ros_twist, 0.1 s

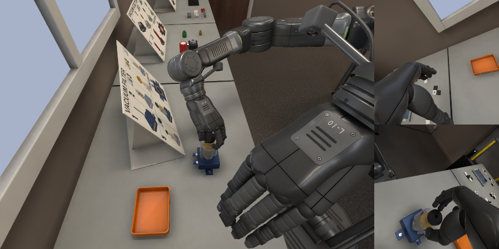R 509 -272 981, 0 1 -100, -16 99 1, 45, tips 15 17 124, 23 77 125, 6 77 125, -10 40 66, -21 39 59. L 584 -15 1200, 0 0 -100, -100 0 0, 96, tips 15 12 123, 21 -106 124, 4 -106 125, -13 -107 122, -28 -104 102. Camera 716 47 1457, -26 -62 -74, -91 42 -3

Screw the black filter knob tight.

right_twist: {linear: {x: 0.000, y: 0.004, z: 0.000}, angular: {x: -0.04, y: 0.01, z: 1.79}}
right_gripper: {position: 0.045}
right_thumb: {thumb_x: 0.000, thumb_y: 0.000, thumb_z: 0.000}
right_index: {index_x: 0.000, index_y: 0.000, index_z: 0.000}
right_middle: {middle_x: 0.000, middle_y: 0.000, middle_z: 0.000}
right_ring: {ring_x: 0.000, ring_y: 0.000, ring_z: 0.000}
right_little: {little_x: 0.000, little_y: 0.000, little_z: 0.000}
left_twist: {linear: {x: 0.000, y: 0.000, z: 0.000}, angular: {x: 0.00, y: 0.00, z: 0.00}}
left_gripper: {position: 0.096}
left_thumb: {thumb_x: 0.000, thumb_y: 0.000, thumb_z: 0.000}
left_index: {index_x: 0.000, index_y: 0.000, index_z: 0.000}
left_middle: {middle_x: 0.000, middle_y: 0.000, middle_z: 0.000}
left_ring: {ring_x: 0.000, ring_y: 0.000, ring_z: 0.000}
left_little: {little_x: 0.000, little_y: 0.000, little_z: 0.000}
